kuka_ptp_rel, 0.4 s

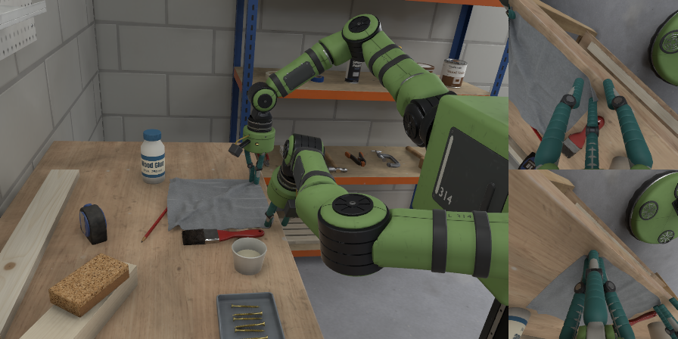R joints -16 115 -18 100 112 -54 107, 359 -508 12, 0 0 -100, -97 26 0, 5. L joints 77 -20 -92 76 -110 65 -17, 344 -298 20, 6 -44 -90, -89 38 -25, 34. Torso joints 713. Camera 558 530 538, -17 -89 -43, -99 15 7

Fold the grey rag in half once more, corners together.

R: PTP_REL {A1 -0.07, A2 -0.03, A3 0.08, A4 -0.07, A5 0.02, A6 -0.05, A7 -0.04}
R: GRIP(1.2)
L: PTP_REL {A1 -0.09, A2 -0.22, A3 -0.15, A4 -0.50, A5 0.20, A6 0.08, A7 -0.41}
L: GRIP(33.7)
